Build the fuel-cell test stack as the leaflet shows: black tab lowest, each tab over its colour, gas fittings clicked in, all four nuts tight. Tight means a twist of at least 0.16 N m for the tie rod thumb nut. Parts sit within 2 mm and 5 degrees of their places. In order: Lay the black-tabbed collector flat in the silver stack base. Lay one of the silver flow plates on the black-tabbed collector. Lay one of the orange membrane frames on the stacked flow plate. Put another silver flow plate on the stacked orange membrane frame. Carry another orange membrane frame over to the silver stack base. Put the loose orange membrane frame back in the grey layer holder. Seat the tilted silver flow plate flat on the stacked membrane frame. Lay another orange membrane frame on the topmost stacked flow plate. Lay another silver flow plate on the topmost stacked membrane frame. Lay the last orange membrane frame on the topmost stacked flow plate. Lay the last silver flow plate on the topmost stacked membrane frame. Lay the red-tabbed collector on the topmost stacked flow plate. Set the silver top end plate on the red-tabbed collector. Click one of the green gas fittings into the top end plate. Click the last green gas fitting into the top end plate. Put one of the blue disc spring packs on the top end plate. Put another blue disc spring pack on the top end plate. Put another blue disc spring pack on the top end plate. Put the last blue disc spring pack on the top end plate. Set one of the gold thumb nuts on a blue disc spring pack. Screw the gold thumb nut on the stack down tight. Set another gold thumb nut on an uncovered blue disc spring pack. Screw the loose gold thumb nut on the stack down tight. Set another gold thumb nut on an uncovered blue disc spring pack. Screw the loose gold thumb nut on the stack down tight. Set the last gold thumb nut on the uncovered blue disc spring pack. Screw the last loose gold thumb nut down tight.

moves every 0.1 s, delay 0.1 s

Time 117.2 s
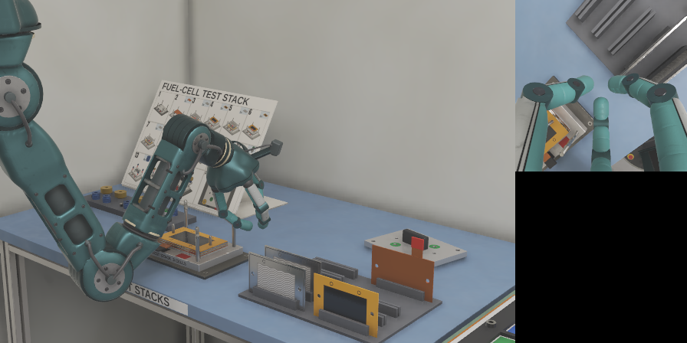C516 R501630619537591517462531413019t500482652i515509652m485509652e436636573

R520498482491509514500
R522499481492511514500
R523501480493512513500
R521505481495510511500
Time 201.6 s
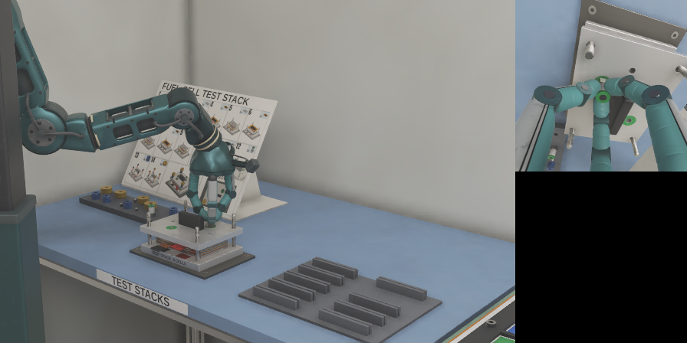C516 R477641657497600499418497443007t500490652i511506651m489506651e399591638

Rt500499500i501501500m499500500
Rt500499500i501501500m499501500
Rt500499499i501501499m499501499
Rt500494499i504502499m496502499
Rt500492500i505503500m494503500
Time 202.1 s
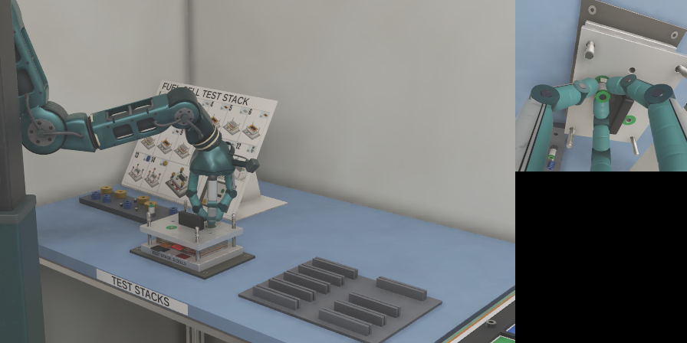C516 R477641657497600499418497443014t500486652i514508652m486508652e399591638

Rm495503501
Rt500497501i502501501m498501501
R500499500
R500494500
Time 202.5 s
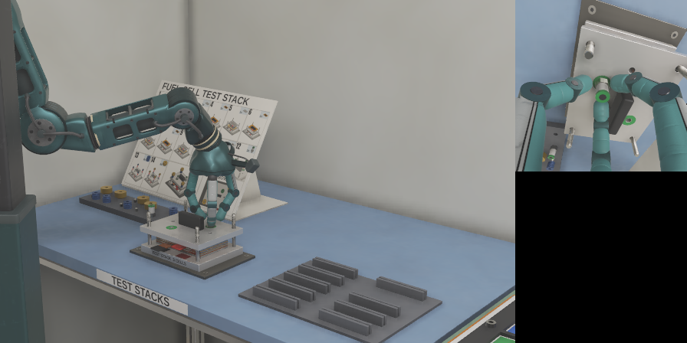C516 R477641657497600499418497443025t500480653i518510652m482510652e399591638

R500488500t500499500m499500500
R498483502i501500500
R495482507500499500500
R485488520500494500500
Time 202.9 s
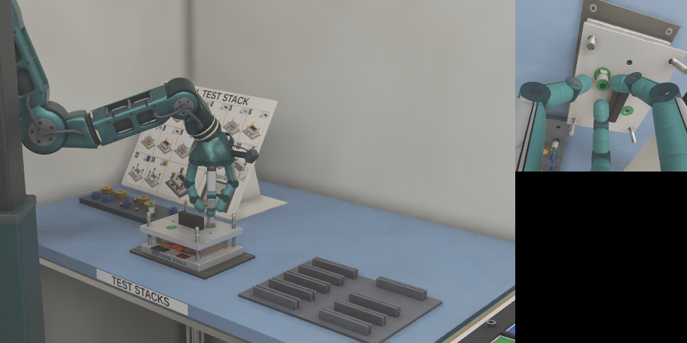C516 R476635658497600499418497443025t500479653i518510652m482511652e399590638

R475494533500488500500
R472497538500484500500
R474499536500483500500
R477500533501482500500
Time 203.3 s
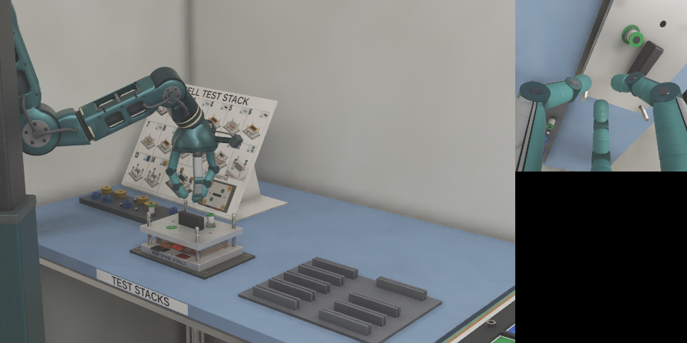C516 R466633671498600499430498428026t500479653i518511652m482511652e394592640

R478501531501482500500
R479500530501482500500
R479500529501482500500
R478500529501482500500
